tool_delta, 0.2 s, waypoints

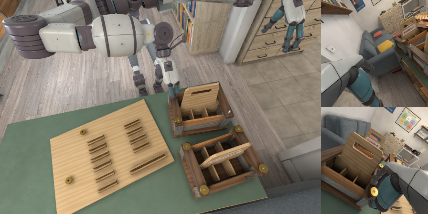R 11 610 450, 0 100 0, 15 0 -99, 42, tips 22 27 153, 34 89 155, 9 90 154. L 478 477 605, 1 100 0, -34 0 94, 119, tips 21 14 152, 30 -130 154, 6 -130 154. Camera 1523, -6 86 50, 100 7 0

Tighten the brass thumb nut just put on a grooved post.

R500499499499500472499t500500500i500500500m500499500 L500500500
